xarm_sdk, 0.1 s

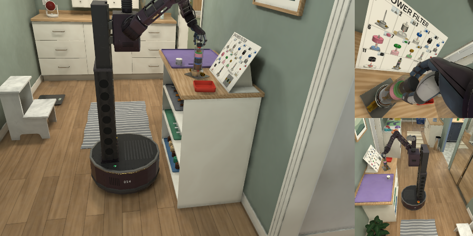R 486 -99 1070, -1 1 -100, 77 -64 -1, 40, tips 12 13 105, 20 66 105, 6 66 105, -9 34 55, -18 33 50. Base. Camera -31 -1793 1463, 20 86 -46, 98 -21 5
arm.set_servo_cartesian([486.1, -98.6, 1070.3, -179.3, -0.2, 50.5])
arm.set_gripper_position(424)
arm.move_thumb(12.5, 12.8, 104.8)
arm.move_index(20.2, 65.6, 105.4)
arm.move_middle(5.7, 65.7, 105.2)
arm.move_ring(-8.6, 34.2, 55.4)
arm.move_little(-18.1, 32.8, 50.1)
base.move(0.0, 0.0, 0.0)

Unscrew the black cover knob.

arm.set_servo_cartesian([486.2, -99.9, 1072.0, -179.8, 0.2, 23.5])
arm.set_gripper_position(311)
arm.move_thumb(12.5, 18.8, 104.8)
arm.move_index(20.2, 58.6, 105.4)
arm.move_middle(5.8, 59.7, 105.2)
arm.move_ring(-8.7, 34.0, 55.0)
arm.move_little(-17.6, 32.9, 49.8)
base.move(-0.1, 0.1, 0.0)
